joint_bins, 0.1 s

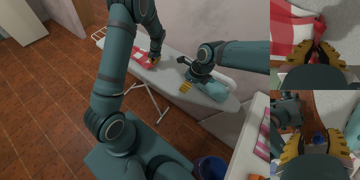R joints -26 30 9 114 -27 52 -36, 431 31 1047, 0 0 -100, 100 0 0, 51. L joints 1 39 -16 99 -11 40 -5, 559 297 923, 0 -4 -100, 0 -100 4, 3. Torso joints 115. Camera 59 42 1494, 37 31 -88, 65 -76 0

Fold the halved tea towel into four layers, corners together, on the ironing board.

128 128 128 128 128 128 128 146 134 124 132 126 132 132 121 9 128
